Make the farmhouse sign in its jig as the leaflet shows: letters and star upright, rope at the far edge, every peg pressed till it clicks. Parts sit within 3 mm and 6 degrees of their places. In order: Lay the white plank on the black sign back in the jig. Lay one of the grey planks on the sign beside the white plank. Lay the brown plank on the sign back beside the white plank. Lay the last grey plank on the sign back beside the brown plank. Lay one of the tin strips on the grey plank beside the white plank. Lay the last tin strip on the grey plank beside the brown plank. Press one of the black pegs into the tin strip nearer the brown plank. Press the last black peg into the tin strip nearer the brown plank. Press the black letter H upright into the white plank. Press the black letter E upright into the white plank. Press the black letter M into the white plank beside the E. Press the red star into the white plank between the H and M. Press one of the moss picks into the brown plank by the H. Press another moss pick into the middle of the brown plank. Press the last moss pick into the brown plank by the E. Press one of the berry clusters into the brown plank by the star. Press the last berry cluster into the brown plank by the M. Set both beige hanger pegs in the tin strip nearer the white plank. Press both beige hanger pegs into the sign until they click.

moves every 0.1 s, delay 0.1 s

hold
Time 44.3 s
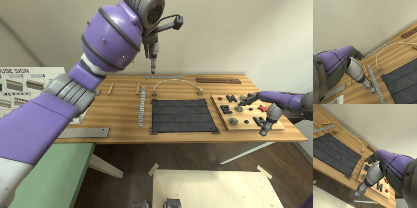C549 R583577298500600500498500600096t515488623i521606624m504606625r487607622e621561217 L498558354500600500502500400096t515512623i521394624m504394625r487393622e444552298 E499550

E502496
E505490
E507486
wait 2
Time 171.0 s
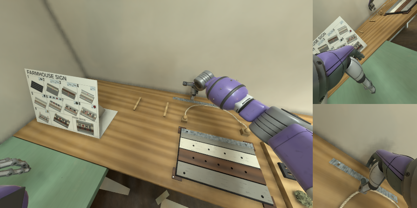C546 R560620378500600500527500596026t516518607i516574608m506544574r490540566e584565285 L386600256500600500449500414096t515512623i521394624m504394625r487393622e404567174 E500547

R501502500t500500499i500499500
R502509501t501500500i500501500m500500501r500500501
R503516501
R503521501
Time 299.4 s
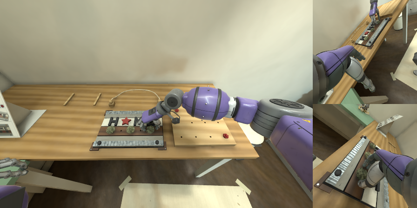C546 R493619319500600500400500499049t515515624i524578625m506579625r490540565e582557290 L386600256500600500449500414093t515508624i521402627m504398625r488397622e404567174 E500547

R499480500
hold
hold
hold
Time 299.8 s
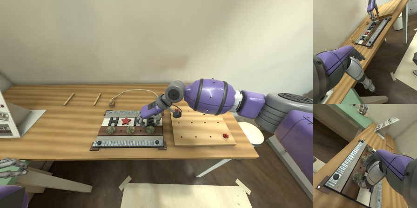C546 R493612319500600500400500499049t515515624i524578625m506579625r490540566e583555290 L386600256500600500449500414093t515508624i521402627m504398625r488397622e404567174 E500547

R500500500i500502500m500499500
Rt500494501i499508502m500490497
Rt500484501i496517501m499472479
Rt500478499i494519499m500467459
Rt500480498i494518497m501479461
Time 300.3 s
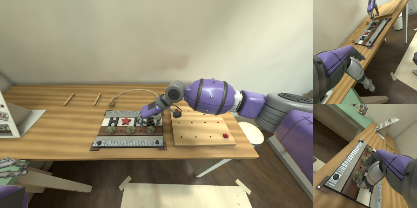C546 R493612319500600500400500499056t515503626i521592627m505557611r490540566e583555290 L386600256500600500449500414093t515508624i521402627m504398625r488397622e404567174 E500547

Ri495511497m501494473
Rm501498491
Rm500500495
hold
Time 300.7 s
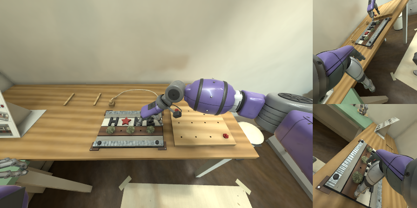C546 R493612319500600500400500499070t515488623i515603625m506543577r490540566e583555290 L386600256500600500449500414093t515508624i521402627m504398625r488397622e404567174 E500547

Ri500503499
Lt500501500i499495499m500507500r500501500
Lt500502500i497494498m500525494r500519499
Lt500503499i496494498m501548475r501549485
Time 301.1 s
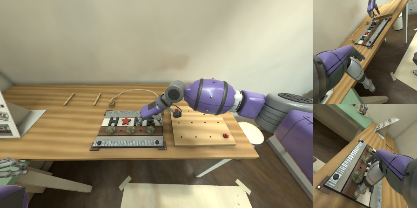C546 R493612319500600500400500499072t515488623i515605624m506544575r490540566e583555290 L386600256500600500449500414091t515509624i520398625m504408624r488403622e404567174 E500547

Lt500503499i496496498m502548455r502556460
Lr502538449
Lr502513462
Lm501502493
